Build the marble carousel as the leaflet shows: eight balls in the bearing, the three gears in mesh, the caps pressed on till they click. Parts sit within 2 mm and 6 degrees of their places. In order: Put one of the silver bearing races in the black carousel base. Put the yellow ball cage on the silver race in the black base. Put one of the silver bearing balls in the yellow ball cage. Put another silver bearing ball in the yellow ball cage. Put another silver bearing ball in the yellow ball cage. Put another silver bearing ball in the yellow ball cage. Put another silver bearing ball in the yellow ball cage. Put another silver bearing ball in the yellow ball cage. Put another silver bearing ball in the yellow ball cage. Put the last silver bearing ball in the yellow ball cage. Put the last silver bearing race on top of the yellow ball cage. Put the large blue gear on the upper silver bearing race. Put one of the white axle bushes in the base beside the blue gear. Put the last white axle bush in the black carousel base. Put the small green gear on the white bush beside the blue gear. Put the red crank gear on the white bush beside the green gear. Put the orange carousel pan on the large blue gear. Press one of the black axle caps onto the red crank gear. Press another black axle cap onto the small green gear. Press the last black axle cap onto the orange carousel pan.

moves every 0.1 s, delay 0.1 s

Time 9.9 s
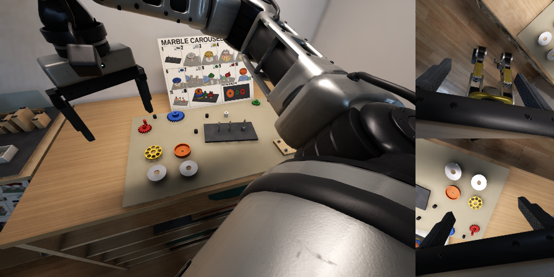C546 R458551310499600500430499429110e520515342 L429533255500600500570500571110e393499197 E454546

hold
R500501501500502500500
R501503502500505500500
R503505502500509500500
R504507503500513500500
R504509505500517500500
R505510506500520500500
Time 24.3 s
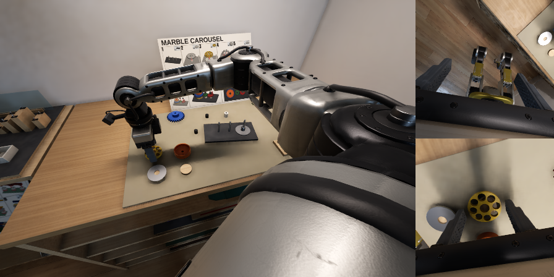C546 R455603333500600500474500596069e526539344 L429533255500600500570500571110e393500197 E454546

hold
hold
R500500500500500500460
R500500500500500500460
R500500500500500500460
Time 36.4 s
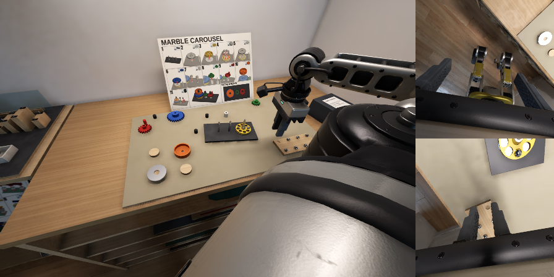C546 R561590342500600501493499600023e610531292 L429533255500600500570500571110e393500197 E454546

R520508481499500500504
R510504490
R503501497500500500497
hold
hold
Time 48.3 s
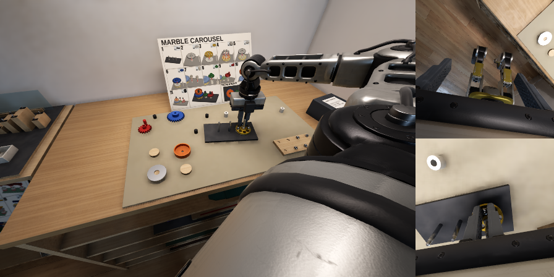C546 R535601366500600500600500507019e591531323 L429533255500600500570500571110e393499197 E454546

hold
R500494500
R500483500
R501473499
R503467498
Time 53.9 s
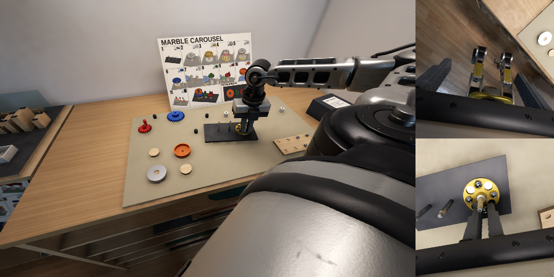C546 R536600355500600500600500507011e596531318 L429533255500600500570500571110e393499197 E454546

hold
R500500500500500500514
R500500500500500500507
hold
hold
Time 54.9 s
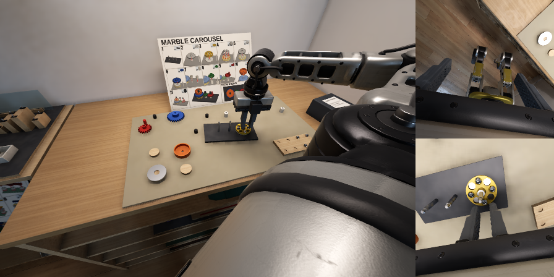C546 R537592355500600500600500507018e597531317 L429533255500600500570500571110e393499197 E454546

R527486497499488500500e514503481
R540499495499483500500e519501471
R546505495500480500500e521500465
R549507495500478500503e518500465
R550509495500476500500e516500464
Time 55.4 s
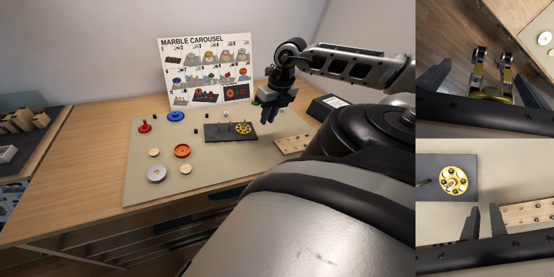C546 R558588353500600500592500538021e607531300 L429533255500600500570500571110e393499197 E454546

R551510495500474500500e513500466
R552510494500474499500e510500469
R545509495500478499503e507500474
R534507496500484500500
R521504498500490500500
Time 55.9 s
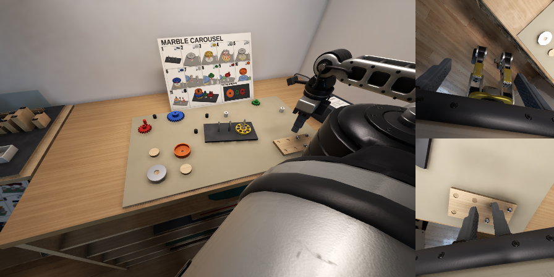C546 R582592350500600500571500571024e611531286 L429533255500600500570500571110e393499197 E454546

R509502499
hold
hold
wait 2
R500510500
R501521499
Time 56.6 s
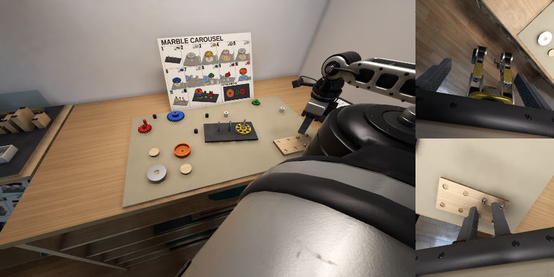C546 R585593350500600500566500575024e612531283 L429533255500600500570500571110e393499197 E454546

R501523499
R500518500e499505502
R500510500
hold
R500500500
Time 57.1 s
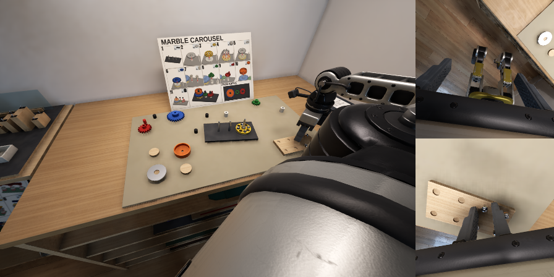C546 R586603350500600500566500575024e611532284 L429532255500600500570500571110e393499197 E454546

R500500500500499500476
hold
hold
hold
R500498500
R500490500
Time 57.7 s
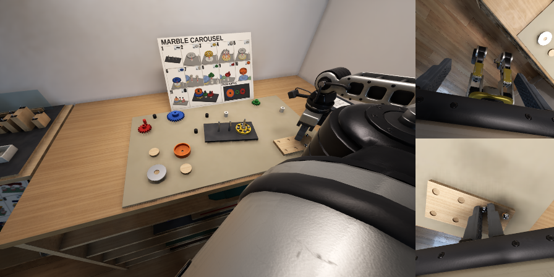C546 R586603350500600500566500576011e611532284 L429532255500600500570500571110e393499197 E454546

R498480501
R487474502
R475474504e498499511
R462481506e496502521
R453488508
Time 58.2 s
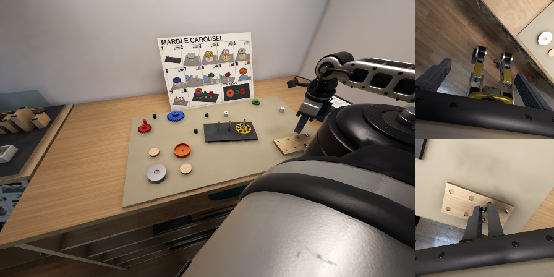C546 R580592351500600500566500576011e611531286 L429532255500600500570500571110e393499197 E454546

R450492509
R449493509
R449494508
R451495507
R461497506
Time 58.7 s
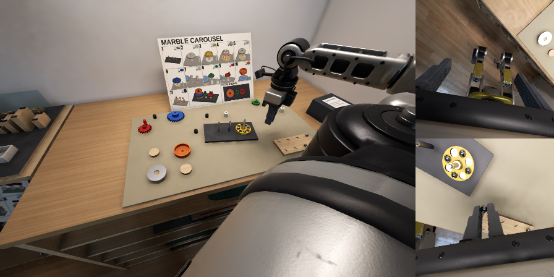C546 R553587355500600500566500576011e604530305 L429533255500600500570500571110e393499197 E454546

R473499505
R487500502
R496500500
hold
hold
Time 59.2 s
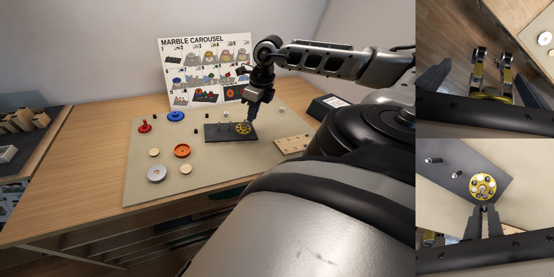C546 R540587357500600500566500575011e598530315 L429533255500600500570500571110e393499197 E454546

R501506501
R502514501
R501522500
R500526500
R500521500e499503502
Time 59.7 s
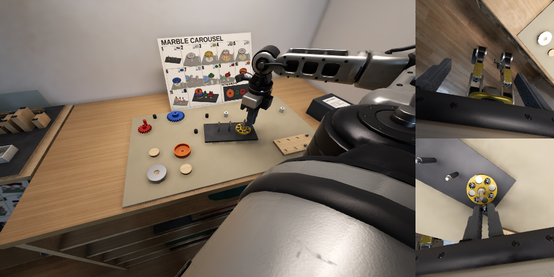C546 R540594357500600500566500576011e598530315 L429533255500600500570500571110e393499197 E454546

R501513500
R500505501
R500501500
hold
hold
R500500500500500500514
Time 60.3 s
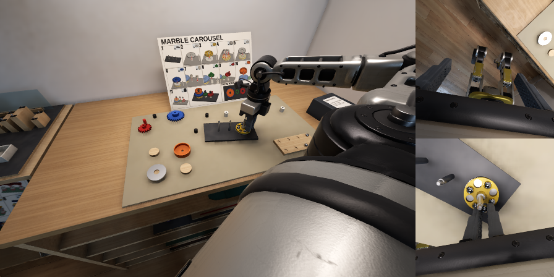C546 R540598357500600500566500576011e598530316 L429532255500600500570500571110e393499197 E454546

R500500500500500500507
hold
hold
R500498500
R500489500
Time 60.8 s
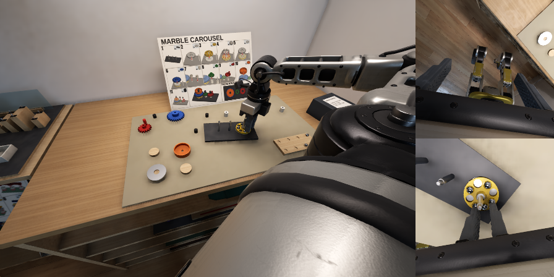C546 R540598357500600500566500576018e598530316 L429532255500600500570500571110e393499197 E454546

R500479500
R502472500
R506471498
R519482493e512502483 Le499500500
R533496488500500500505e519502471
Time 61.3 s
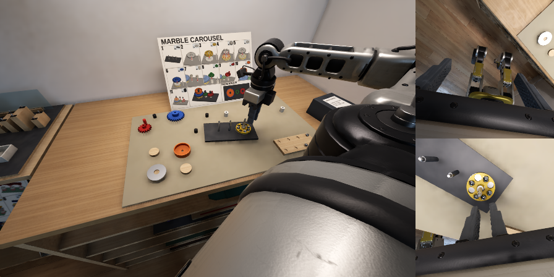C546 R542587357500600500566500576018e599530314 L429532255500600500570500571110e393499197 E454546

R543505484e521500462
R547508482e521500456
R549509482e518500454
R549509482e514500455
R549509482e509499458
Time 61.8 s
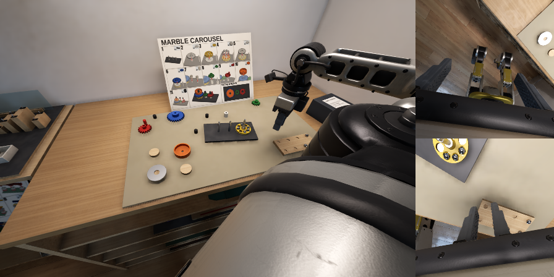C546 R564589348500600500566500576023e610531292 L429533255500600500570500571110e393500197 E454546

R547509483500501500504e506499461
R538507486e503500470
R526505490e501500481
R514502495500500499497e500499492
Re500500498
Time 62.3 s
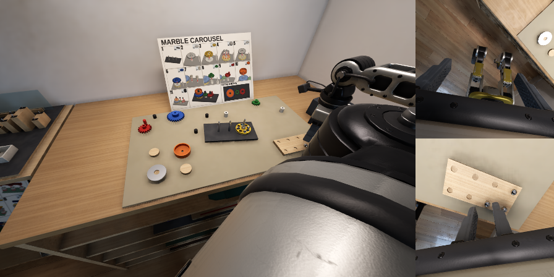C546 R587593340499600500566500575027e613531273 L429533255500600500570500571110e393500197 E454546

hold
hold
hold
hold
R499511501
R499521501
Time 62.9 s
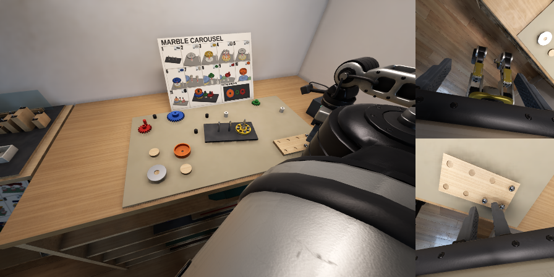C546 R588594340500600500566499575024e613531272 L429533255500600500570500571110e393500197 E454546

R499523501
R499519501500500500500
R500510501
R500503500
hold
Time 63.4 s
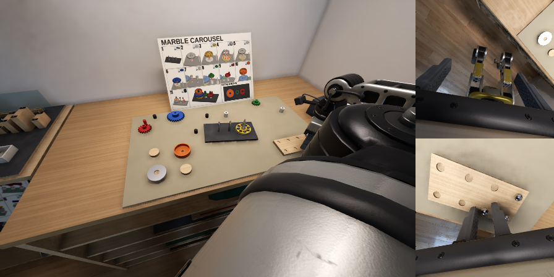C546 R588603340500600500566500575024e612532275 L429533255500600500570500571110e393500197 E454546

hold
R500500500500500500476
hold
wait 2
R500498500
R500489500e500501498
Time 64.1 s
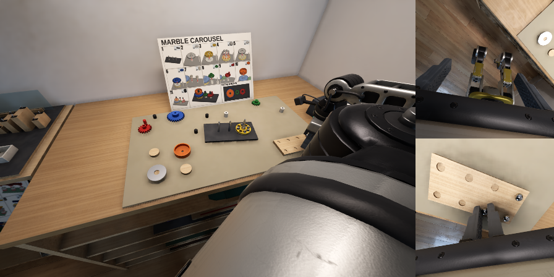C546 R587603340500600500566500575011e613532274 L429533255500600500570500571110e393500197 E454546

R498479501e500499499
R487474506e500497508
R474474511e499496520
R462482516e497498532
R454490520e494500541
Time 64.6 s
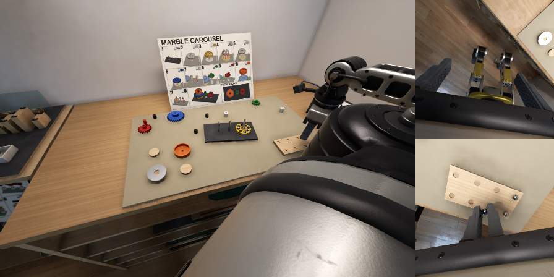C546 R582592343500600500566500575011e612531278 L429533255500600500570500571110e393500197 E454546

R451493521e490501546
R451493521e485501547
R451494521e481501547
R451495522
R451496521
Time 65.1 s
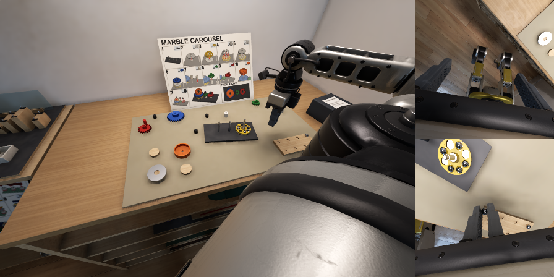C546 R555588354500600500566500575011e605532303 L429533255500600500570500571110e393500197 E454546

R452498520
R461499516
R473500511
R487500506
hold
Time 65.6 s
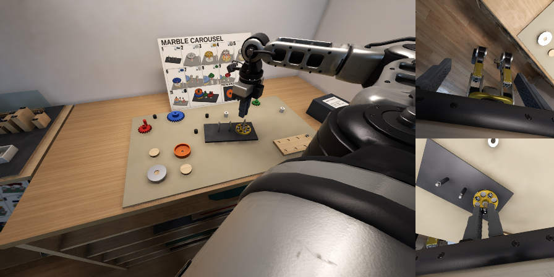C546 R532587364500600500566500575011e591531323 L429533255500600500570500571110e393500197 E454546

hold
hold
R501507499
R501514499
R501521500
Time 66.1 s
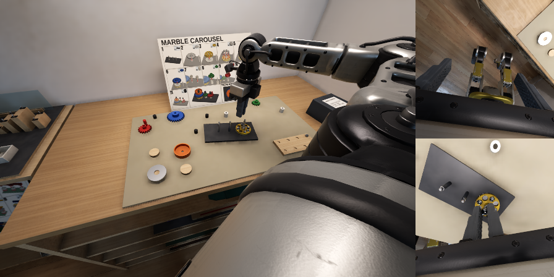C546 R532589364500600500566500575011e591531324 L429533255500600500570500571110e393500197 E454546

R501526500
R500521500
R500513500
R500506500
hold
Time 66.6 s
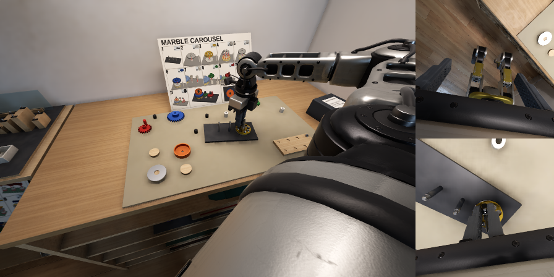C546 R532599364500600500566500575011e590531324 L429533255500600500570500571110e393500197 E454546

hold
hold
R500500500500499500515
R500500500500499500507
R500500500500500500500
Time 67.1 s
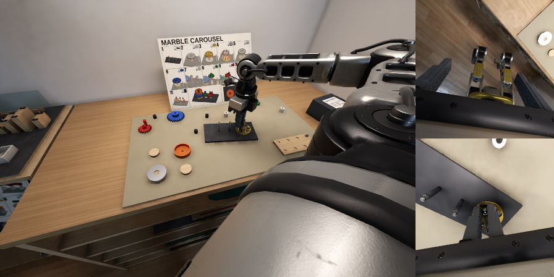C546 R532599364500600500566500575019e590532324 L429533255500600500570500571110e393500197 E454546

hold
R500498500
R500490500
R500480500
R502472499
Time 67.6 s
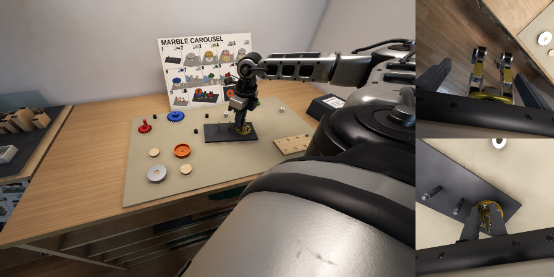C546 R532597364500600500566500575018e591531324 L429533255500600500570500571110e393500197 E454546

R507470499500498500500
R517480497500488500500
R527493495500478500500e517502482
R536500493499474500500e520503476
R541503492499474500500e522501471
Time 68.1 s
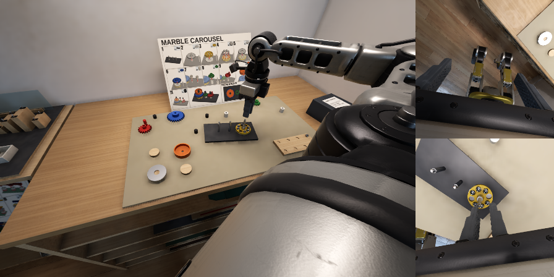C546 R539585363500600501551500586018e596531318 L429533255500600500570500571110e393500197 E454546

R541504493500474500500e520499471
R538505493500473500505e517500473
R535504494500473500500e513501475
R533504494500473500500e511500478
R534505494500473500500e509500478
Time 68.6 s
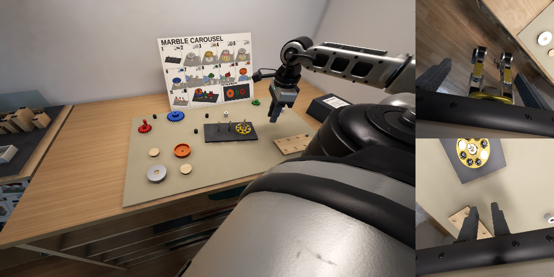C546 R561588359500600500503500600023e606531302 L429533255500600500570500571110e393500197 E454546

R536506494500473500500e509500477
R538507493500472499500e508500477
R538506493500472499500e506499480
R537506493499473500500e506499480
R536506493499474500504e505500482
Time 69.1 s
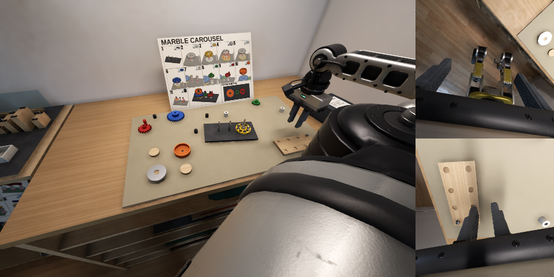C546 R583591355500600500448500585023e611531287 L429533255500600500570500571110e393500197 E454546

R530505495500478500500e503501486
R522503496500483500497e503500490
R512502498500491500500e501500495
hold
hold
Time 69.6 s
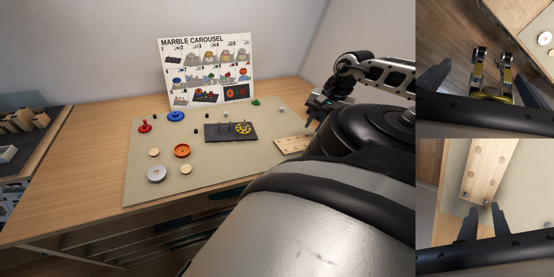C546 R595593352499600500425500566024e612531283 L429533255500600500570500571110e393500197 E454546

hold
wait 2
R500510501
R501521502
R501523502
R500518501
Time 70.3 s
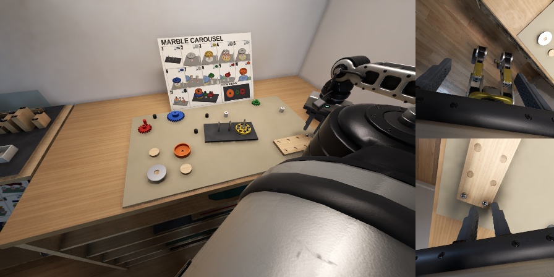C546 R595599353500600500425500566024e611532284 L429533255500600500570500571110e393500197 E454546

R500510500
hold
hold
R500500500500500499476
hold
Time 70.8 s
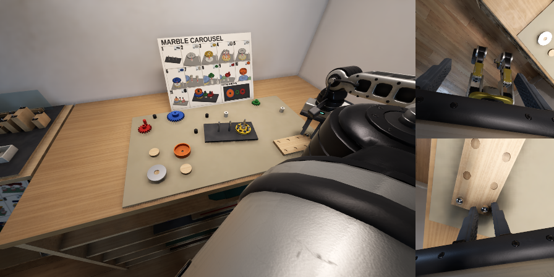C546 R595603353500600500425500566024e611532285 L429533255500600500570500571110e393500197 E454546

hold
hold
R500498500
R500490500e501501496
R498481500e501500496
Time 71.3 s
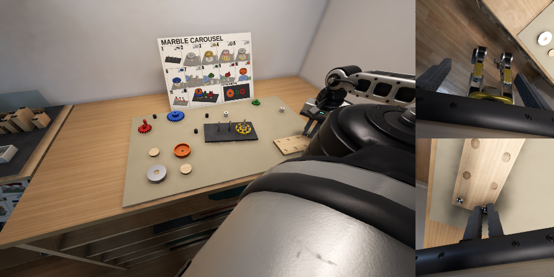C546 R595602353501600500425501566011e611532285 L429533255500600500570500571110e393500197 E454546

R488475503e500497502
R476474505e499496509
R463482508e497498517
R454490510e494500525
R451493511
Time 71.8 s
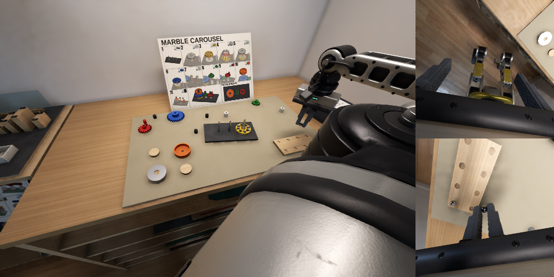C546 R583591356501600500425501566011e611531288 L429533255500600500570500571110e393500197 E454546

R450494511
R450494510
R450494510
R450496510
R452497510
